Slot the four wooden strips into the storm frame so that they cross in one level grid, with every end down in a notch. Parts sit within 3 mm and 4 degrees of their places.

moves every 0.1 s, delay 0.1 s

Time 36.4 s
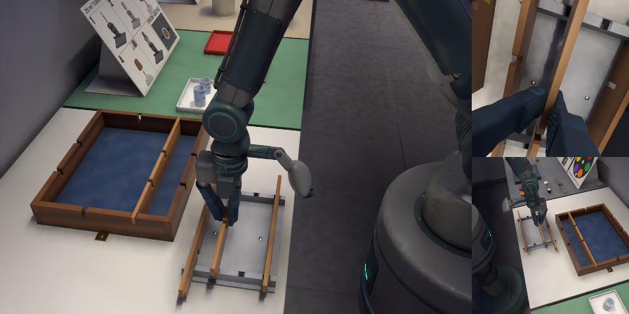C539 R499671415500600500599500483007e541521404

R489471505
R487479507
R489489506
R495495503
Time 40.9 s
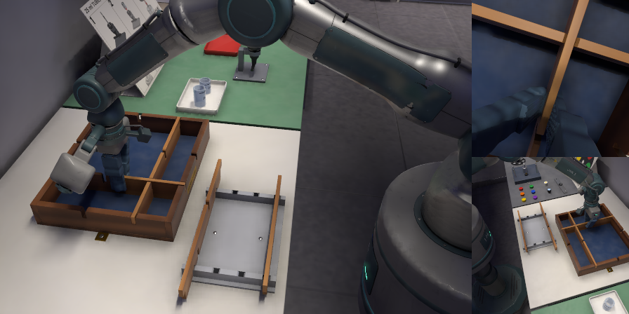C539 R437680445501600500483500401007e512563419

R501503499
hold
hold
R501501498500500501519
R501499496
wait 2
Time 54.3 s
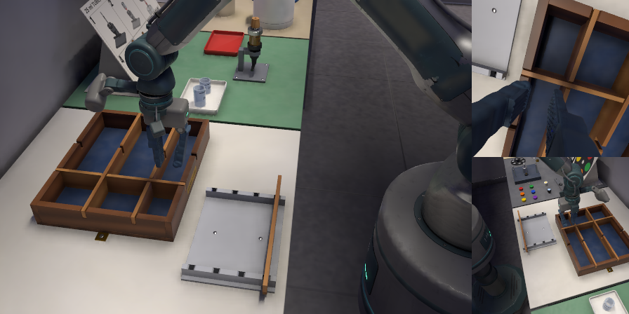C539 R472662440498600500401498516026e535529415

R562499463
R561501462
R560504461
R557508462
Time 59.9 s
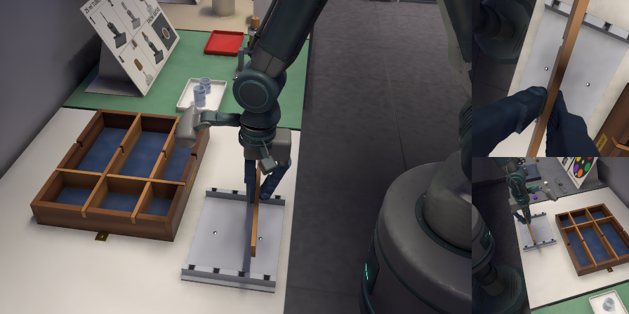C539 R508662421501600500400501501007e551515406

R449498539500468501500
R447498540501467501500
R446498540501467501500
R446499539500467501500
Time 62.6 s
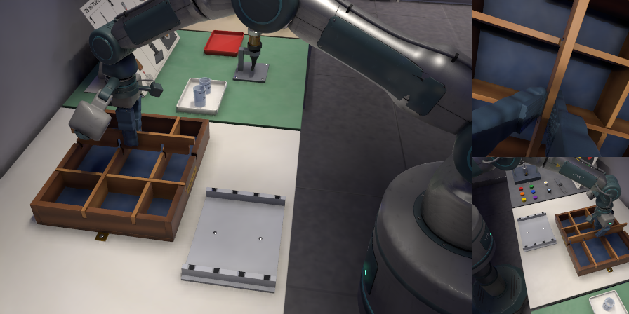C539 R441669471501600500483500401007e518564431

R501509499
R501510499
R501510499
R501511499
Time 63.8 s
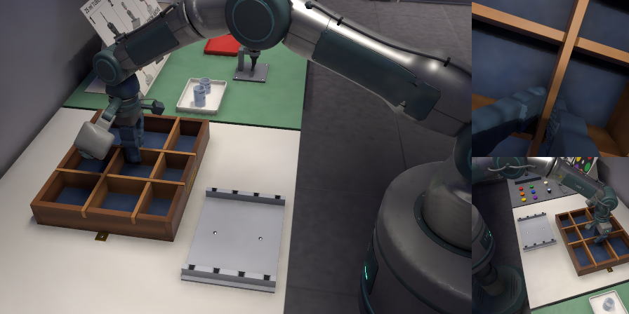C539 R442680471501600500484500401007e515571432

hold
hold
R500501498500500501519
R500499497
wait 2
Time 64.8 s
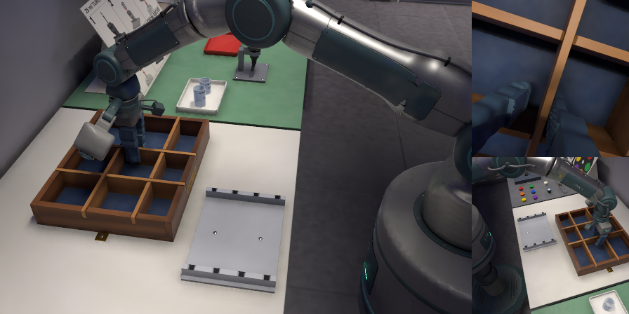C539 R441681471501600500484500401026e516570432

hold
R501490499
R501481499
R501466498
R505457496
R512448492
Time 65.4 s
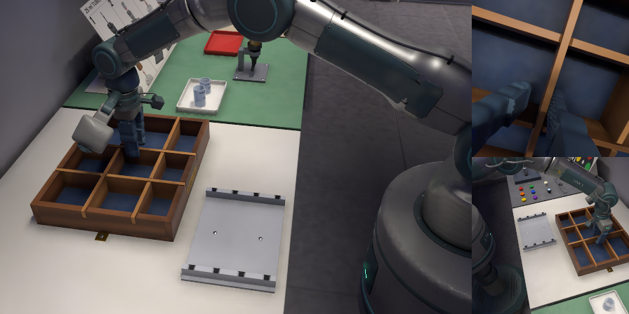C539 R442672471500600500483500401026e518562431

R523448486
R534451481
R542457478
R542465479
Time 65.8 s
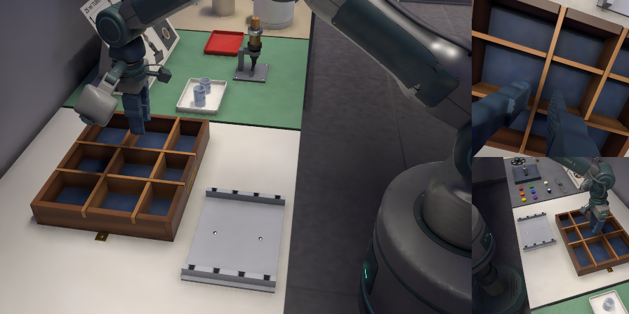C539 R451653465500600500484500401026e529541425

R537474483
R527485488
R518493492
R509497495
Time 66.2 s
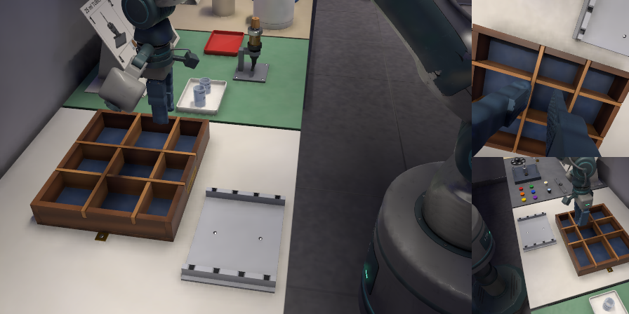C539 R464644459500600500484500401026e537530421

hold
hold
hold
hold
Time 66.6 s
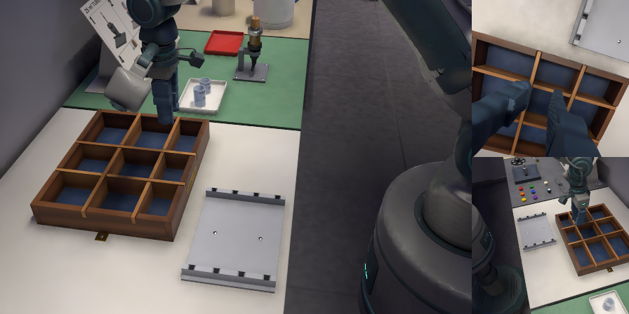C539 R466643458500600500484500401026e538529421

hold
hold
hold
hold
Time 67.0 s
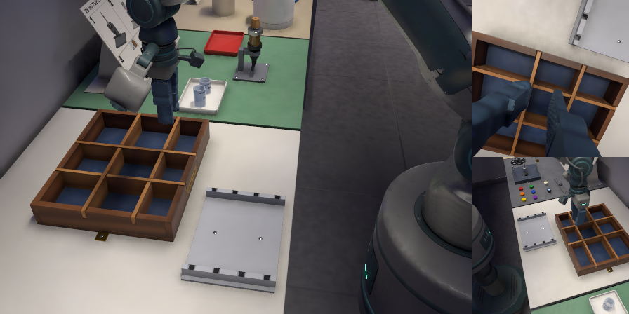C539 R466643458501600500483500401026e538529421

hold
hold
hold
hold
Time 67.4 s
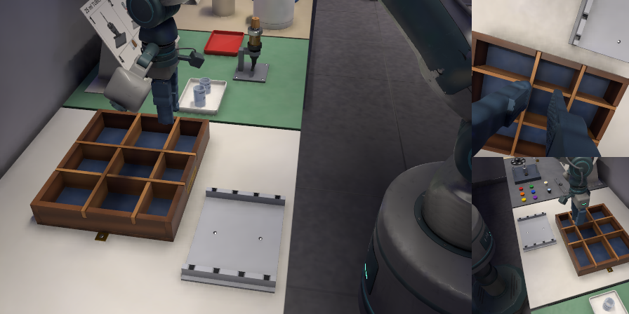C539 R466643458501600500483500401026e538529421

done
